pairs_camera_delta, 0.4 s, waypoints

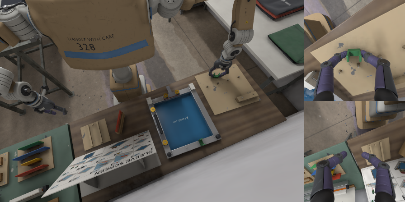R -467 61 749, 7 41 91, 100 0 -8, 37, tips 0 -27 146, 0 26 146. L 401 -159 929, 7 41 91, 99 7 -11, 28, tips 0 22 146, 0 -23 146. Base. Camera 836, -7 -41 -91

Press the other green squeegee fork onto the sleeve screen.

R: position x=+0 y=+0 z=+0 rotation rx=+0.0 ry=+0.1 rz=-0.1 grip=-1 thumb thumb_x=+0 thumb_y=+0 thumb_z=+0 index index_x=+0 index_y=+1 index_z=+1 | L: position x=-5 y=-8 z=-32 rotation rx=+0.1 ry=+0.4 rz=+0.9 grip=-16 thumb thumb_x=+0 thumb_y=-18 thumb_z=-6 index index_x=+0 index_y=+26 index_z=-10 | base forward=+0 left=+0 turn_left=+0.0
